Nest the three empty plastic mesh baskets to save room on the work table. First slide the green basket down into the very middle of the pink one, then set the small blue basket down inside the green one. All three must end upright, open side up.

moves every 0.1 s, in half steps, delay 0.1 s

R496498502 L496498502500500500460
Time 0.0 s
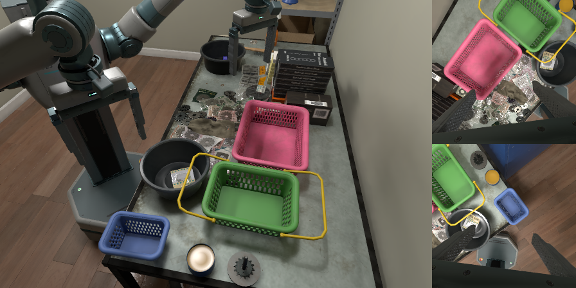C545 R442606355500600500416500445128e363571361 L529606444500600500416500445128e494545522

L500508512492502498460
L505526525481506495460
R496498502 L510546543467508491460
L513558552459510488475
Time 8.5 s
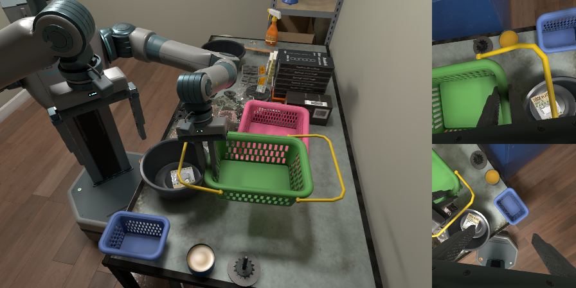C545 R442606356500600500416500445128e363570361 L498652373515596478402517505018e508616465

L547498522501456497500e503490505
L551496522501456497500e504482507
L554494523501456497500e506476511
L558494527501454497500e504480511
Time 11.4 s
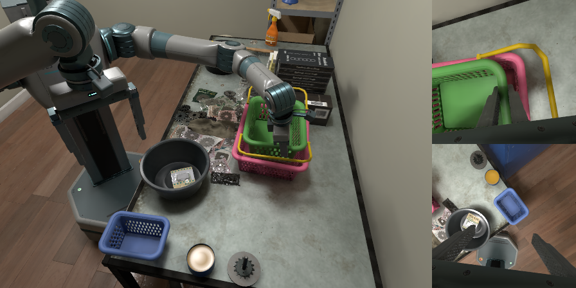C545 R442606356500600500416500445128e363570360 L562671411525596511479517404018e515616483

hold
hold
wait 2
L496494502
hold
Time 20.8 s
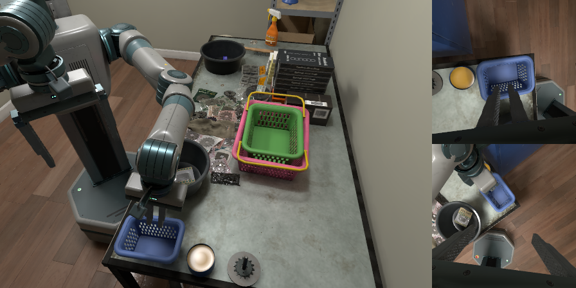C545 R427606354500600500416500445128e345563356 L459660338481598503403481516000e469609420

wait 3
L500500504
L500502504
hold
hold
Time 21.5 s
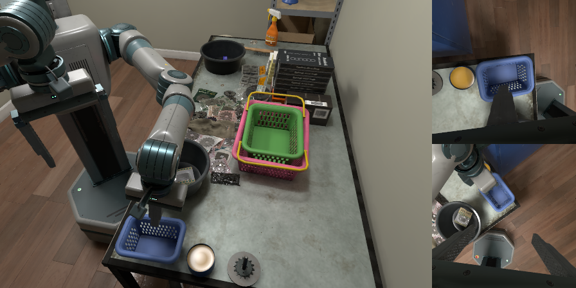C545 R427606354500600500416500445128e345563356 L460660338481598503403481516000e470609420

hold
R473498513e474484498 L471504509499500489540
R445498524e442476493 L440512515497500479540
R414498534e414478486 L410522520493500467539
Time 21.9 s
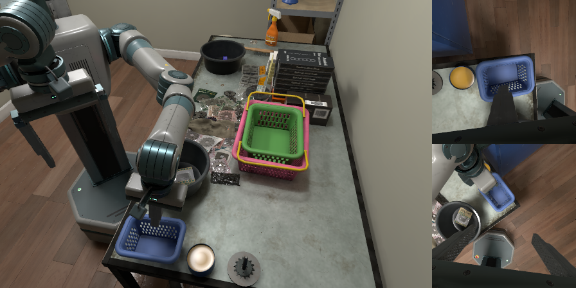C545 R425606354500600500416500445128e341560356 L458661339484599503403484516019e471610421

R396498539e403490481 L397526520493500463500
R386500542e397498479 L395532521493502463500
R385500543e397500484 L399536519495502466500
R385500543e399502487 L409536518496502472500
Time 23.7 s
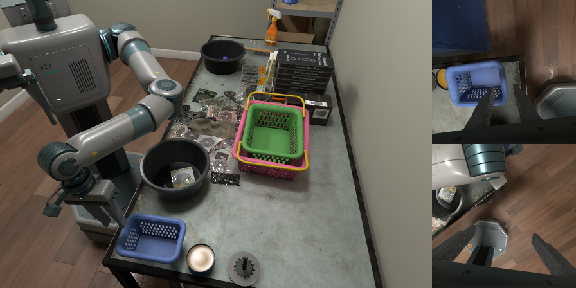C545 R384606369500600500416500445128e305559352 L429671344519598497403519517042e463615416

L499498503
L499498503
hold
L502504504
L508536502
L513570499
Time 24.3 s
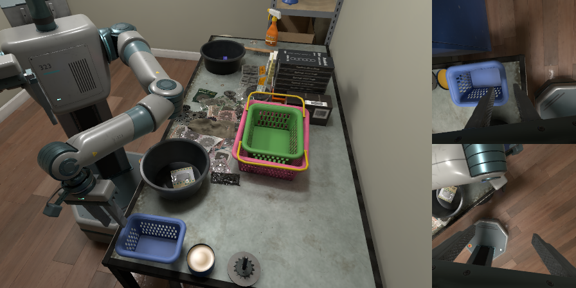C545 R385606369500600500416500445128e305559352 L429671344519598497403519517042e463615417

L518592499
L520596498
L516584500e500546504
L514568501e500536504
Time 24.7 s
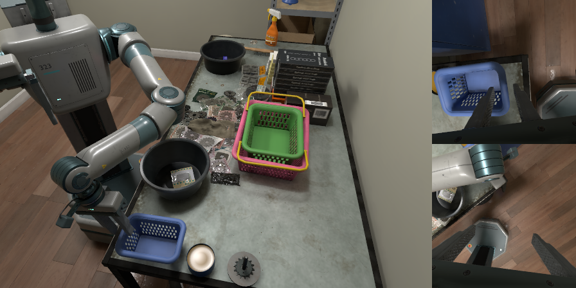C545 R385606369500600500416500445128e305559352 L432686343519598497403519517042e464625418

L508542502e498520501
hold
hold
L502500504
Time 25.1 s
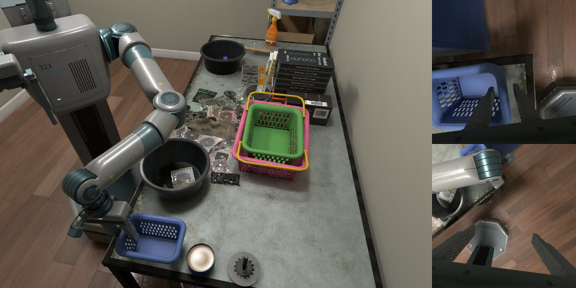C545 R385606369500600500416500445128e305559352 L433694343519598497403519517042e464627418

hold
hold
hold
L499498503500500500460
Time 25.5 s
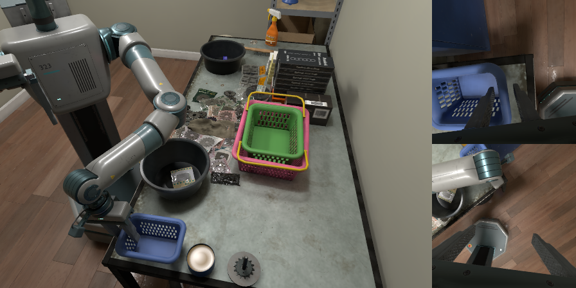C545 R385606369500600500416500445128e305559352 L434694343519598497403519517042e464627418

L501498502500500500460
L501496502500500500463
hold
L499494503
L499472503
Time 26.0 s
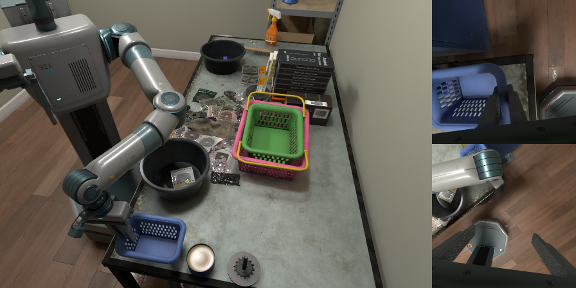C545 R385606369500600500416500445128e305559352 L434694343519598497403519517016e464627418

L499444503
L501414502
L501396502
L499388503
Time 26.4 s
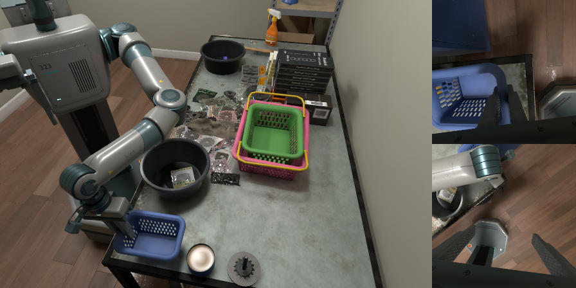C545 R385606369500600500416500445128e305559352 L433684343519598497403519517016e465621418

L499384503e495430491
L500390504e496416497
L502402504e495418498
L502432504e492440498
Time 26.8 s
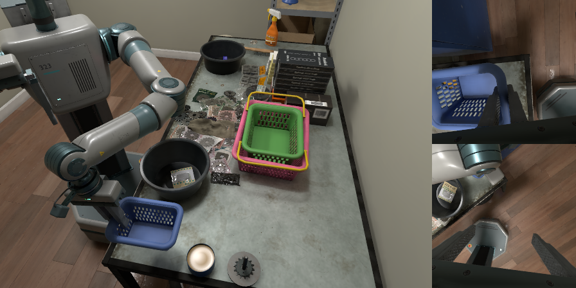C545 R385606369500600500416500445128e305558351 L433666343519598497403519517016e465608417

Re501504502
hold
hold
L499498503
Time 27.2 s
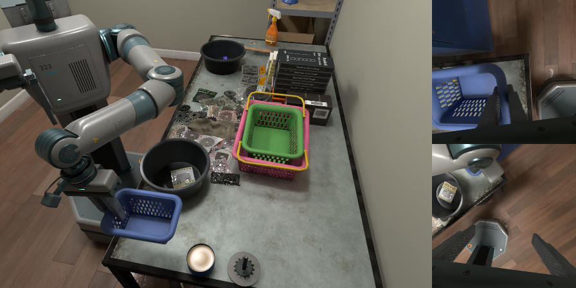C545 R385606369500600500416500445128e304558352 L434660343519598497403519517016e464604418

L499498503499500498500
L515496515499492498500
L545494537499480498500e540486526
L579492559500468500500e570482548
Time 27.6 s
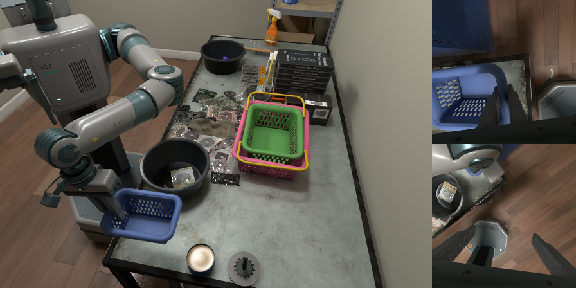C545 R385606369500600500416500445128e304558352 L434660344519598497403520515016e467603419

L602490576500460500500e584480561
L610490583501456502500e587470571
L614490586500454500500e585474576
L613490584502454499500e578480576
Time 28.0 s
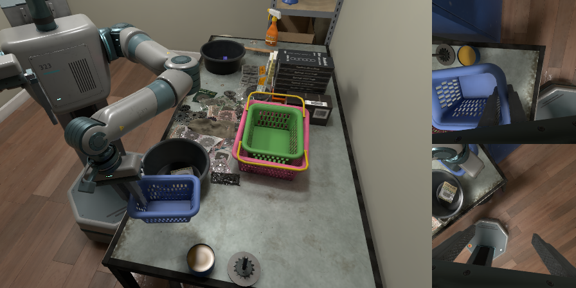C545 R385606369500600500416500445128e304558352 L451659356519598501402519492016e482598431

L615490585502454499500e575490577
L614492583503456501500
L616490582500456500500
L616490582500456500500e561490581
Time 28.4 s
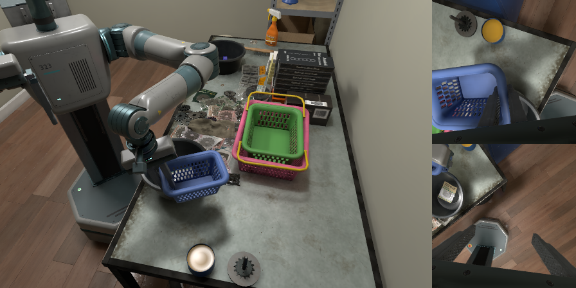C545 R385606369500600500416500445128e304558352 L468658368518598506407519470016e492597441

R499498503 L616490582502458499500e554474585
L616490582502458499500e548476583
L615490580502458499500e544490581
L615490580500458500500e542502575
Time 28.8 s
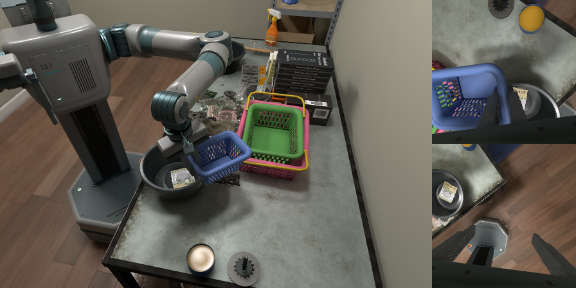C545 R385606369500600500416500445128e304558352 L488657381516598510417519447016e502594456

L615492580500460500500e538504577
L615492580499460498500
L613492581501462497500
L613490581501462497500
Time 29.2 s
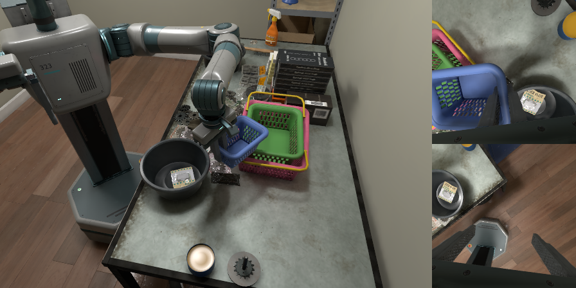C545 R385606369500600500416500445128e304558352 L510655396512598514434518427016e510594473

L613490581502462499500
L613490581502462499500e517502555
L613492581502462499500e514500550
L611492580501460497500e512504546
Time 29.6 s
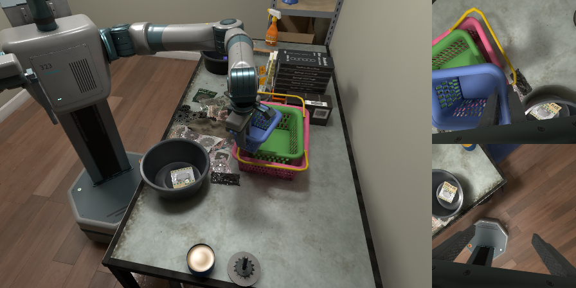C545 R385606369500600500416500445128e304558352 L529654409509598517452519414016e514595484

L609496577501460497500e509508534
L600510573501462497500e507510526
L589530565501468497500
L568558554499478498500
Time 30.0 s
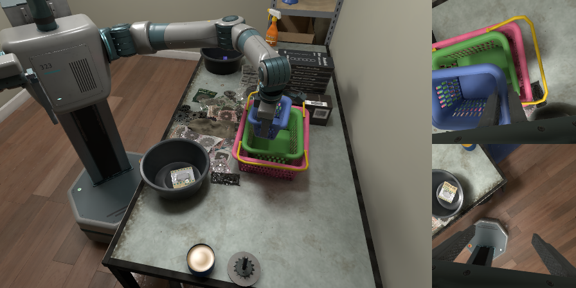C545 R385606370500600500416500445128e304559352 L547655422505598518473519406016e515597490

L545590539
L524608523
L509612511
L500600504e502540492
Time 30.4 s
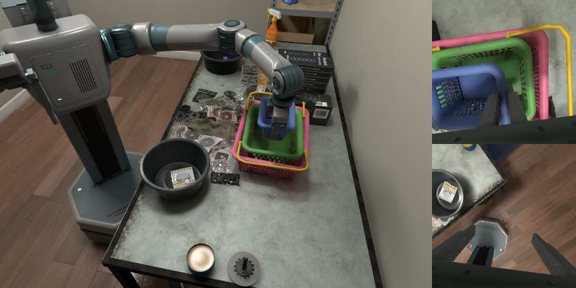C545 R385606370500600500416500445128e304559352 L555668428504598518480519404016e517603493

L496582502e501534490
L496566502
L496552502
L496538502
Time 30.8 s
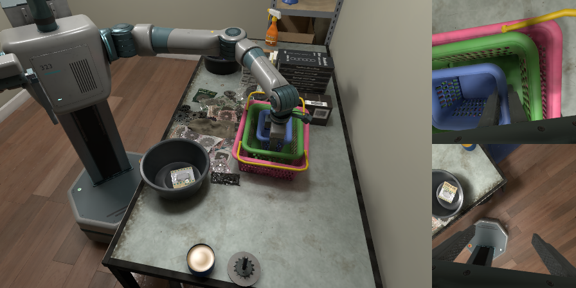C545 R385606369500600500416500445128e304558352 L556685428504598518479519404016e517610494

L498520501
hold
L497498499502500499500
hold
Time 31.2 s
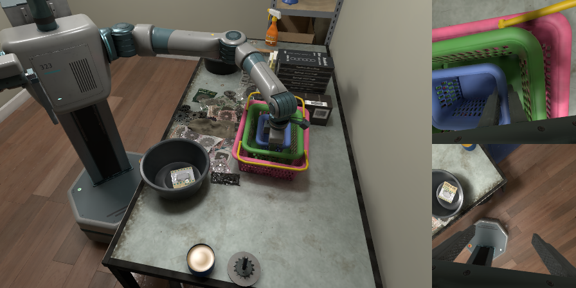C545 R385606370500600500416500445128e304558352 L556689429504598518480519404016e517612493

hold
L496496502500500500516
hold
hold
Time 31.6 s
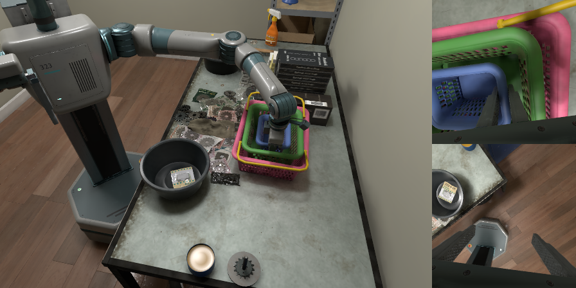C545 R385606369500600500416500445128e304558352 L556689428504598519480519404032e517612493

hold
L497494499
L497472495
L497446490
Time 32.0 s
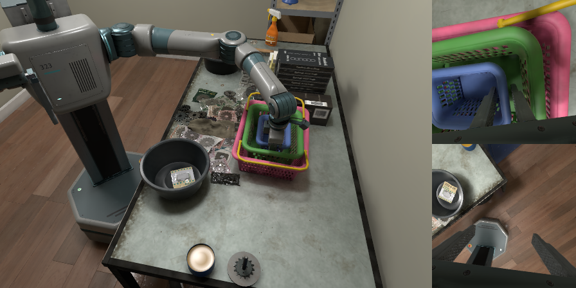C545 R385606369500600500416500445128e304558352 L555689429504598519479519404032e517612493

L494416485
L491400484
L489386483e492446477
L483382486
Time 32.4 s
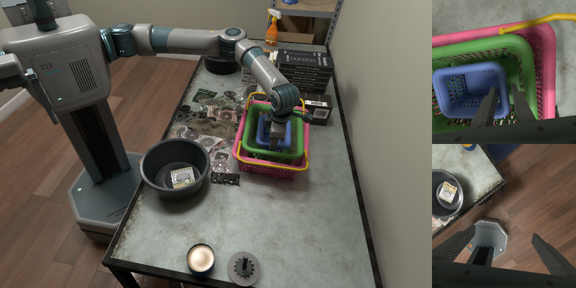C545 R385606370500600500416500445128e304558352 L555675426504598518479519404032e517605491

L471384498
L457392513500500500540
L450408525500500500540
L450426530500500500533
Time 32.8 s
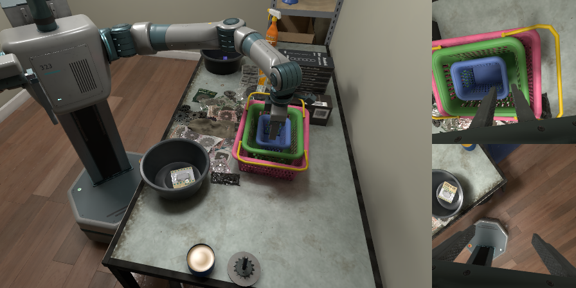C545 R385606369500600500416500445128e304559352 L550657426505598518479519404062e516597494

L464452522
hold
hold
hold
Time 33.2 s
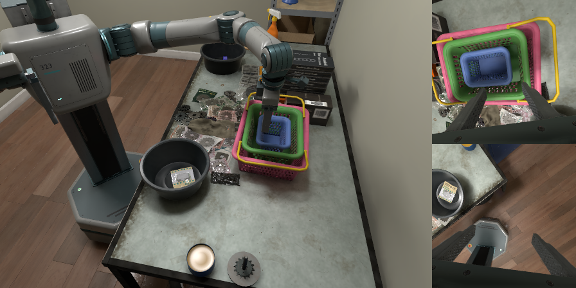C545 R385606370500600500416500445128e304559352 L545649429505598518479519404080e516595497

L496498502
hold
hold
hold
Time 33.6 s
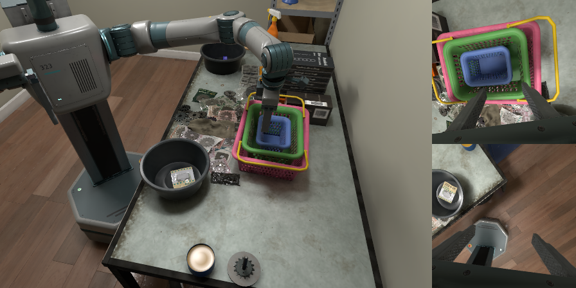C545 R385606369500600500416500445128e304559352 L545649429504598518479519404080e516595497

hold
hold
hold
hold
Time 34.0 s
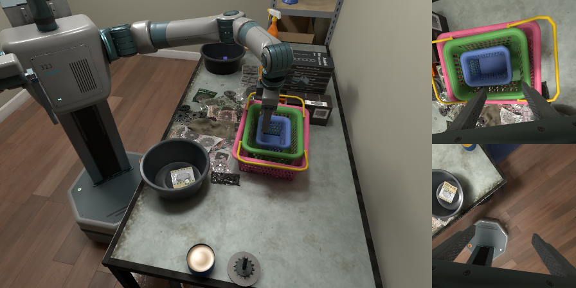C545 R385606369500600500416500445128e304559352 L545649429504598518479519404080e516595497

hold
hold
hold
hold
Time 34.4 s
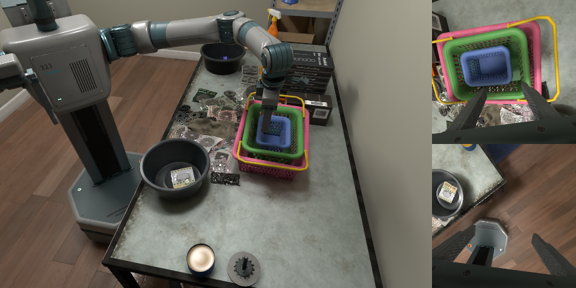C545 R385606369500600500416500445128e304559352 L545649429504598518479519404080e516595497

done
